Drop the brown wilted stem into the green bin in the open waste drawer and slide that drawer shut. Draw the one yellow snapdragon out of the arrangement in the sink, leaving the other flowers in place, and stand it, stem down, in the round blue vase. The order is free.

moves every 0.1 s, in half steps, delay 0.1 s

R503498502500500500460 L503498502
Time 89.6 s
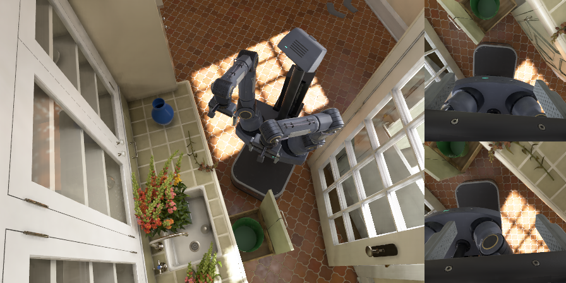C564 R500781411500600500413500550110e531755475 L544788366500600500413500550110e613757392

R498510510497498505460
R490528522495494511460
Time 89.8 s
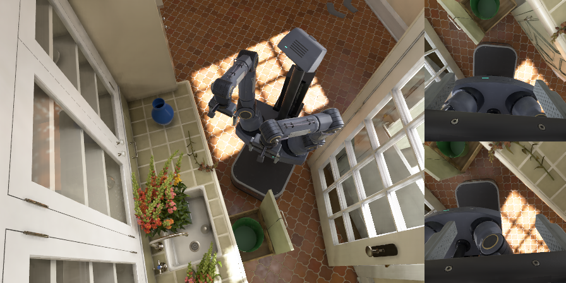C564 R500781412499600500413499550110e531755475 L544787366500600500413500550110e613757392

R482546533492490519500
R472562547486488527460 L502500501
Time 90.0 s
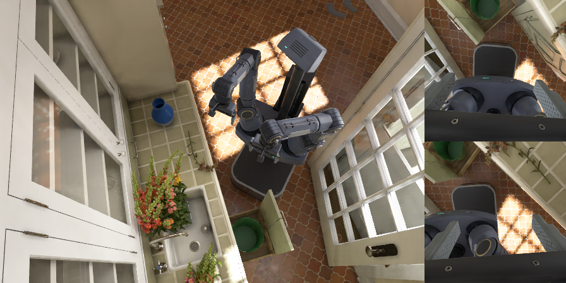C564 R498785414494600497412496547093e534755479 L544787366500600500413500550110e613757392

R468572556484486530460 L502500501
R467574558484486530472
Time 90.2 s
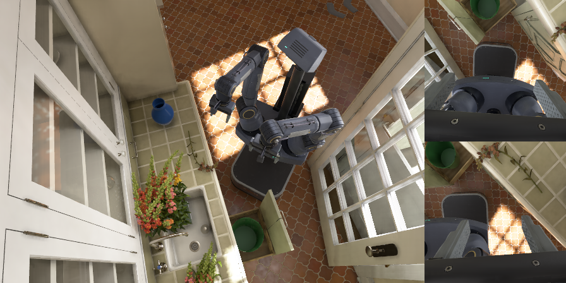C564 R495793420484598491410489543065e544757485 L544788366500600500413500550110e613757392

R464574555483484527500
R463572552484484526500e563542554
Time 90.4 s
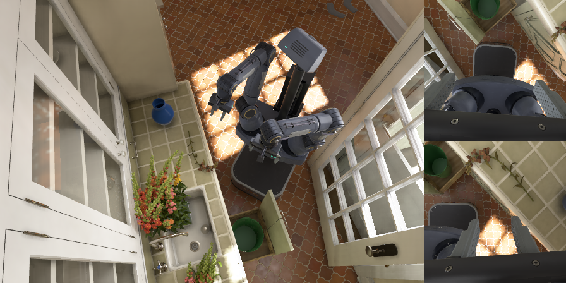C564 R490803427473594482409481537044e557763495 L545788366500600500413500550110e613757392

R460574550485484519500e542536549
R456574545486482510500e511526544
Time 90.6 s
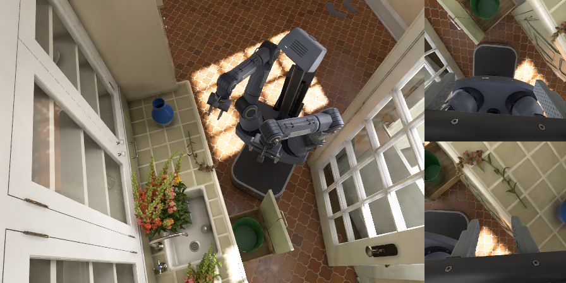C564 R487809431468591476409477534044e560766498 L544788366500600500413500550110e613757392

R451574539487478501500e480512535
R450572533489476492500
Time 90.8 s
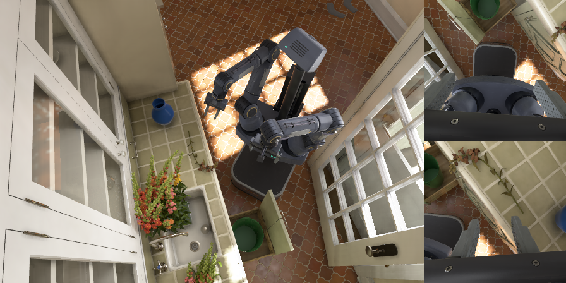C564 R480820437469589466406477526044e560769505 L545788367500600500413500550110e613757392

R444572527493474485500
R440570524497474483500
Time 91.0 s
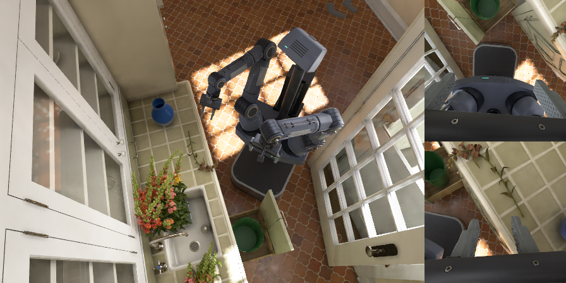C564 R474828440478589461403484517044e552768506 L545787367500600500413500550110e613757392

R436568519503472485500
R433566512511470488500
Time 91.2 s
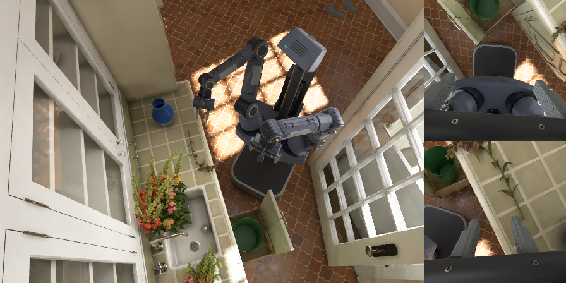C564 R467836442488590459401490506044e540765504 L544788367500600500413500550110e613757392

R429564507517468490500
R428562501521468490500
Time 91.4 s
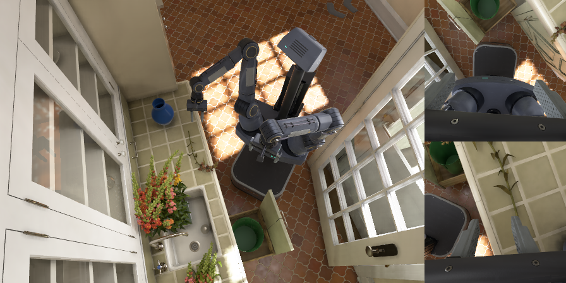C564 R461841443495592462400493496044e534763501 L544788367500600500413500550110e613757392

R437552500521472495500
R448542498519476497500
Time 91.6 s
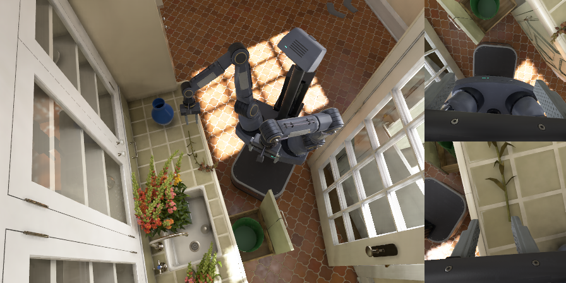C564 R452849442504596471402498481044e516759485 L544788366500600500413500550110e613757392

R470524501511486498500
R489510502504494501500
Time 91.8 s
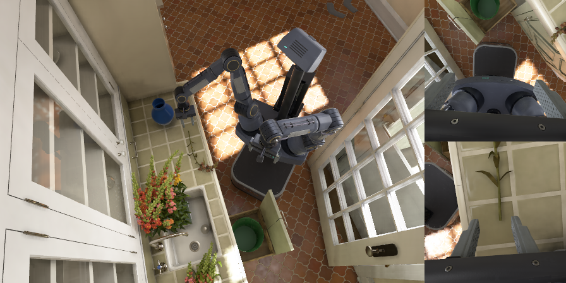C564 R448853442507597476403501475044e510759478 L544788366500600500413500550110e613757392

hold
hold
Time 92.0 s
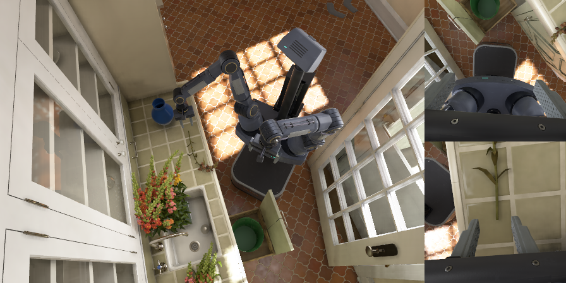C564 R448853443506597476403500474044e510759478 L544788367500600500413500550110e613757392

hold
hold
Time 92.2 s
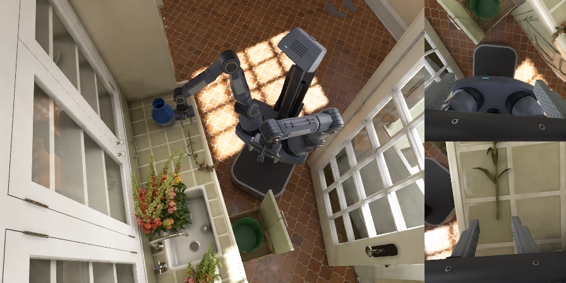C564 R448853443506597476403500474044e510759478 L544788367500600500413500550110e613757392

hold
R504494501
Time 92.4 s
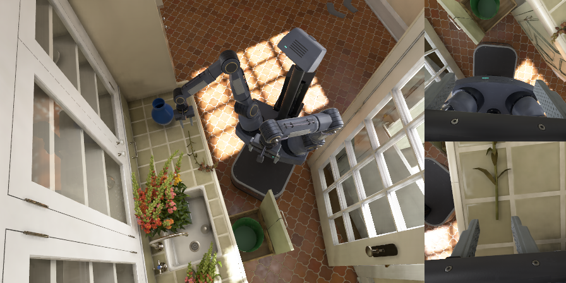C564 R448853442506597477403500474044e510759478 L544788366500600500413500550110e613757392

hold
hold
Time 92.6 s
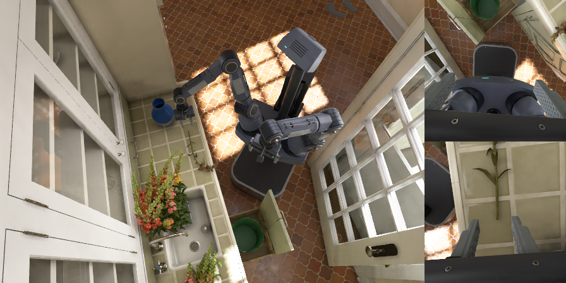C564 R448852442506597476403500475044e510759478 L544788366500600500413500550110e613757392

R503502500500500500482
R502520497500502500500
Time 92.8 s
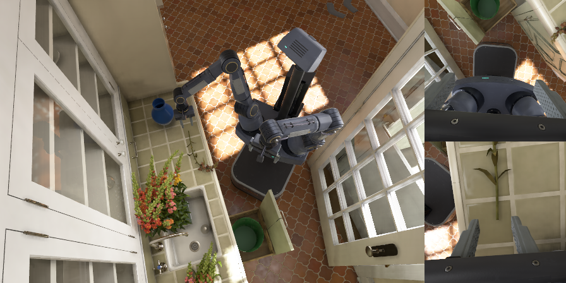C564 R448853442506597476403500474044e510759478 L544788366500600500413500550110e613757392

R503544492500506500500
R504568488500508500500
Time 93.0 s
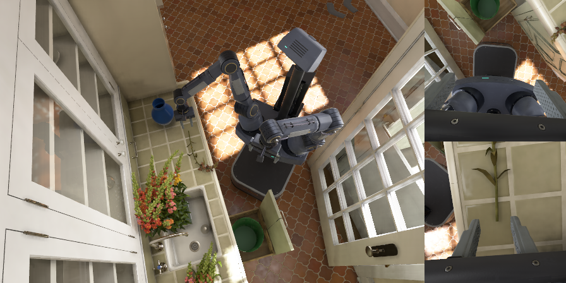C564 R448856442506597476403500476034e509759477 L544788366500600500413500550110e613757392

R503580485500508500500
R505570486
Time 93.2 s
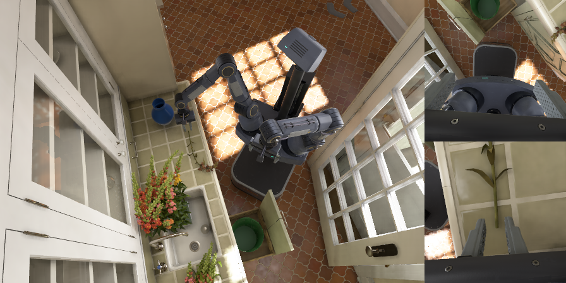C564 R448867439505597476402500479026e503760470 L544788366500600500413500550110e613757392

R504548491
R503524495499502502500
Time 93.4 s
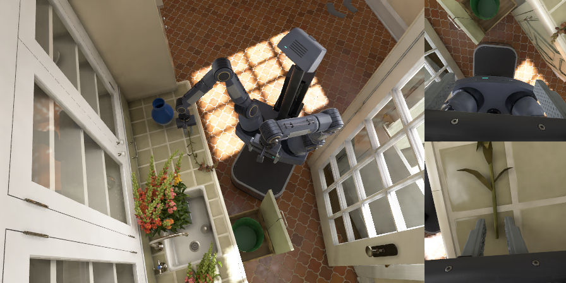C564 R448872438505597476402501480026e501761468 L544788366500600500413500550110e613757392

hold
hold
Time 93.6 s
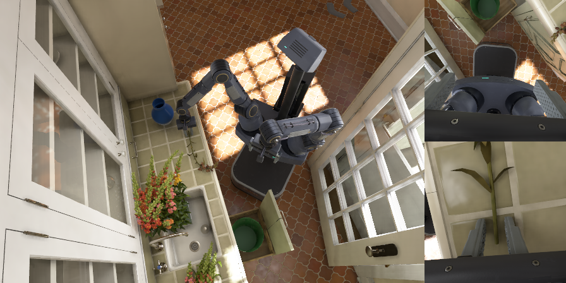C564 R448874438505597476402500481026e499762466 L544788366500600500413500550110e613757392

R502496501502500501474
hold
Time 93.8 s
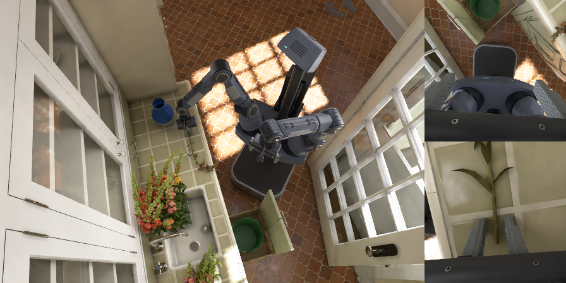C564 R448874438505597476402500481026e500762466 L544788366500600500413500550110e613757392

R502498501500500500500
hold
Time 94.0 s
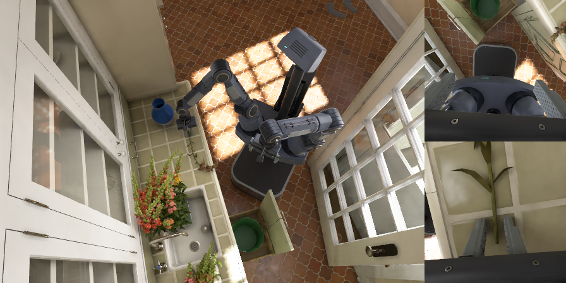C564 R448874438505597477402500481009e500762466 L544788366500600500413500550110e613757392

hold
hold
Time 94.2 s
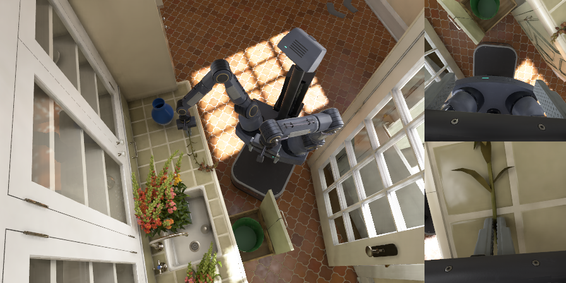C564 R448874438505597476402500481005e499762466 L544788366500600500413500550110e613757392

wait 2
R506470499 L508522499498506503460
R509444494496496502500 L515550496495510507460
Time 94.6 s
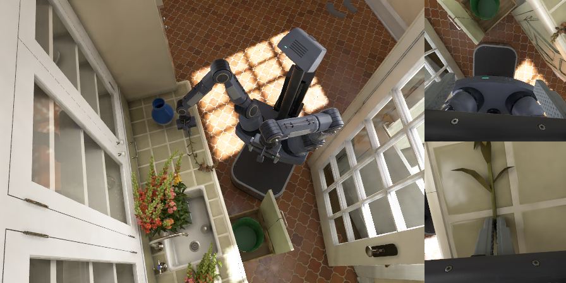C564 R448873438505597477402500481005e501761468 L544788366500600500414500550110e614757392

R528436481489480509500 L525574493495514511460
R548448463481462516500 L527588489492518514460
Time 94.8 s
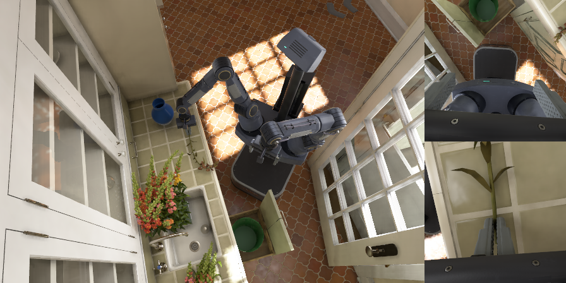C564 R448868437504597475402499480005e503760470 L545793366498600499415499553102e618757392

R560470452478452521500 L528598488491522513460
R564492447474450523500 L527600489491522513460
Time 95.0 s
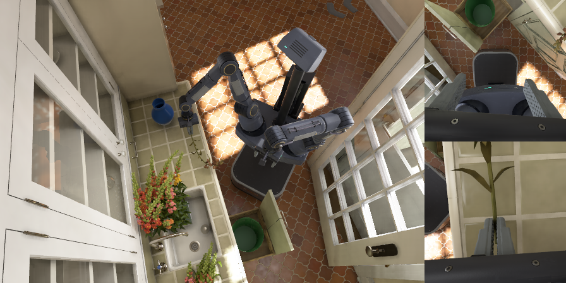C564 R453862434502595470406492467005e509759477 L548803365493600496419496559073e625756393

R566504444474450523500 L525598488491520513460
R569504443476450524500 L527594489491520513460
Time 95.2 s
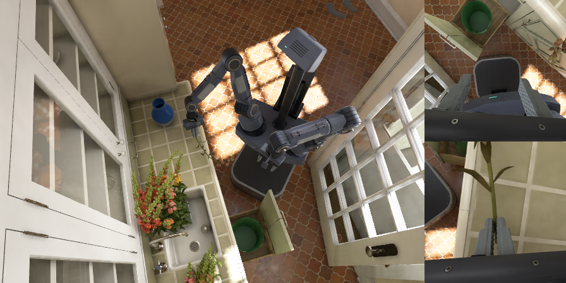C564 R462861426501591459419476447005e514759483 L551817363486599493426495567052e634757394

R573504437476448527500 L530594489491518513460
R576506429478450531500 L532596488491518513470
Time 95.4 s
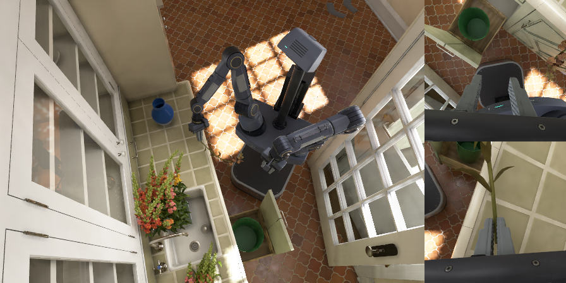C564 R470862419501587451433464435005e515759486 L554828362481598491432493573023e638757395

R577508422482454533500 L534598490489518512500
R573506419486462534500 L534594490490516510500
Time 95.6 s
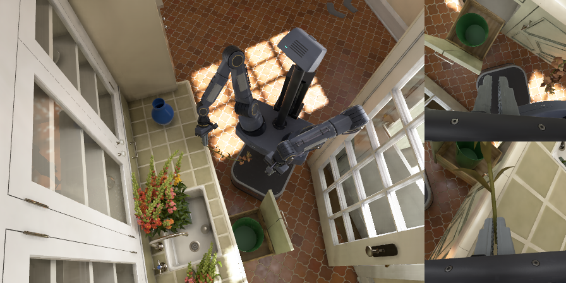C564 R476863413500584446447454429005e515760486 L557836361477597489436493576001e640758395

R571506416491468538500 L535594488489516509500
R563506417495476538500 L534590490489514509500
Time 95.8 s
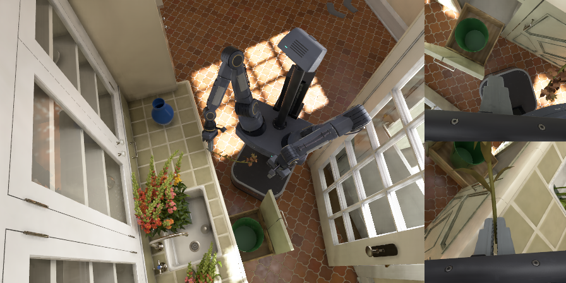C564 R484864404498581441464445425005e513760485 L560847359472595487441494581000e641758396

R546504437498484528500 L526568494491510509500
R531502459497490518500 L518544495494506505500
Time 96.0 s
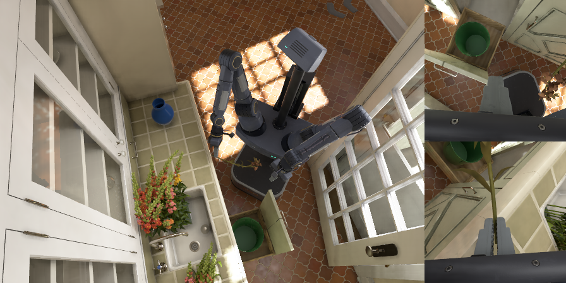C564 R492865393491579439483439423005e510759477 L565859358468593485447495585000e640758394

R523500470496492512500 L514530498495504504500
R521500470498492513500e507492459 L513530499496504502500
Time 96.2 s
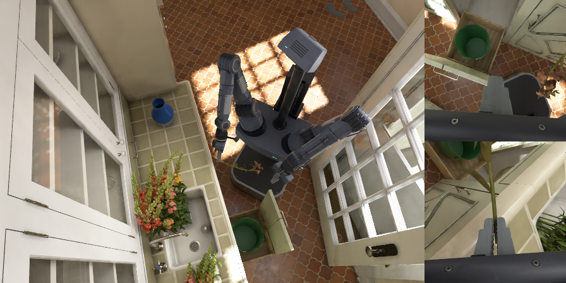C564 R495866389489578438490437423005e509759473 L566863357466592483449496586000e639758393

R521502470498492513500e513492453 L514530498496504502500
R524504466499490516500 L515534496495504504500
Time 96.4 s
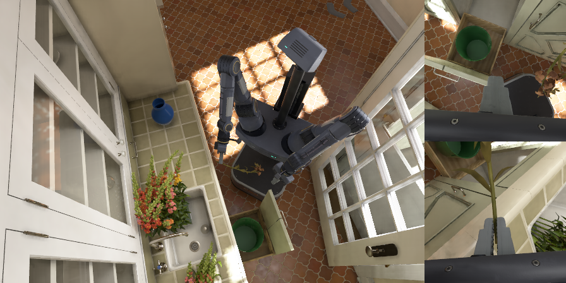C564 R497866386487577437495436423005e510758468 L567867357465592483450497587000e638758392

R535518446497484525500 L522558496495506507500
R545530424495476535500 L531584495493508510500
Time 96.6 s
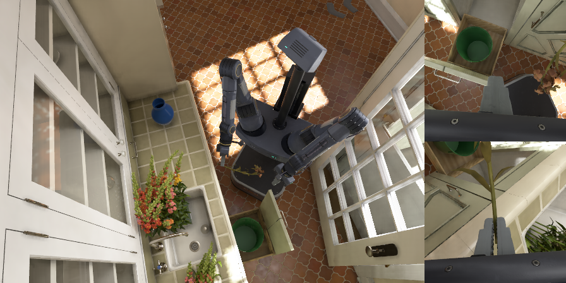C564 R499867382484575436503436423005e513757458 L569871356462591482452498588000e635758389

R551544413495470538500 L536596491490508510500
R548554417494468537500 L536596491489506512500
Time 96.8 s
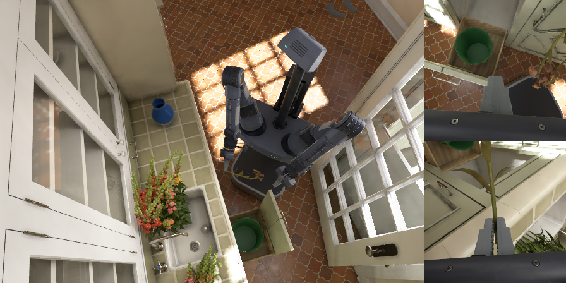C564 R505871372480572433520436426005e517759441 L573882356459589481455498589000e627761380

R541564424492466536500e537560343 L535594495491504513500
R535572429492466536500e533576355 L534594497492504514500e450596365
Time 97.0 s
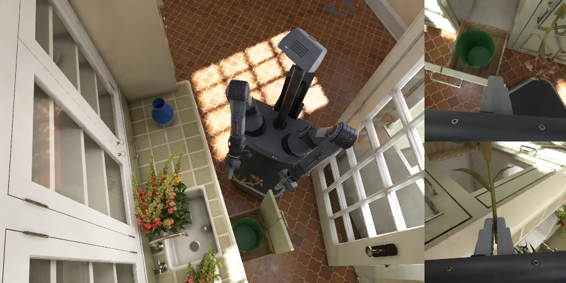C564 R510878363479567429538439431005e522765423 L577893355454586478457500590000e619768366

R530580433493466534500 L532594496492504514500e470622365
R526584435494468530500 L532594496492502514500
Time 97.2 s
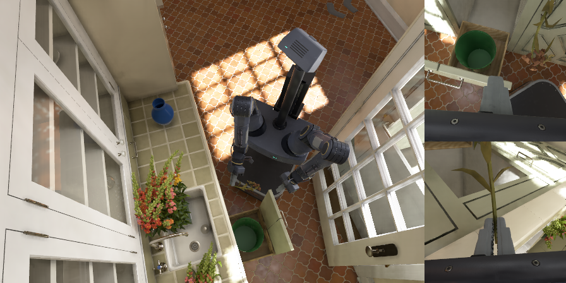C564 R513886355479562425554443438005e526775409 L580903354449583477458499591000e616781351

R524584438493470527500 L532594496494502513500
R522584440493474524500 L532592496494502513500
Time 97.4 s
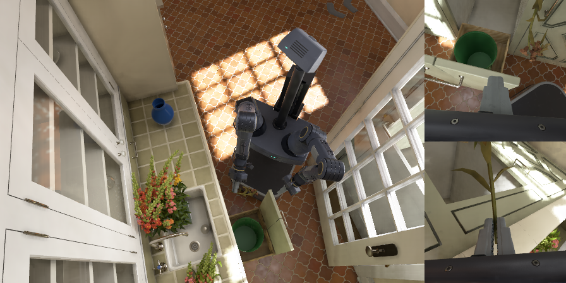C564 R515893350481559422564447445005e528780402 L583911354446581476459500591000e615789344

R520584441492476521500 L533592498492502514500
R518586439492478519500e520610441 L533592498494502513500
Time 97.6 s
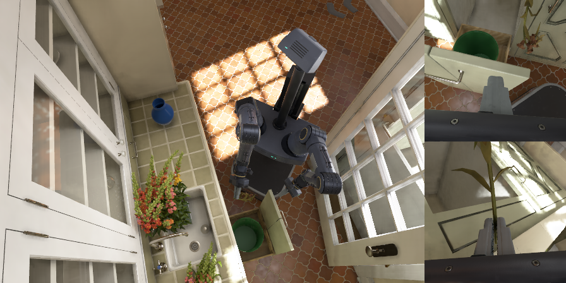C564 R518902343484556418575453453005e532792393 L587922353442577475460500592000e618805335

R517584441490484515500e512608452 L526574498495502511500
R517584441488486511500 L517554500497500508500
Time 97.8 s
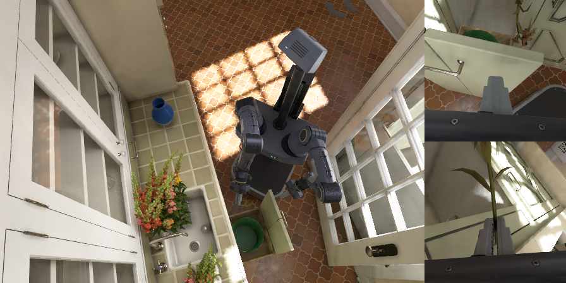C564 R520912335487552415582457462005e535804386 L590932352438574473461500592000e623821330

R515586440488488506500 L510528502498500503500
R514586439489492505500 L503508502
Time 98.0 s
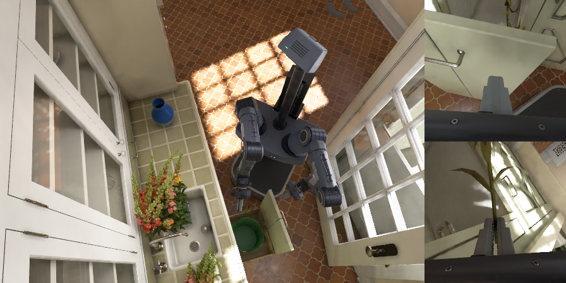C564 R523924327491546412586459470005e537822380 L593940352435571473461500592000e627831329

R514586439488494504500
R514584441489494502500e495612497
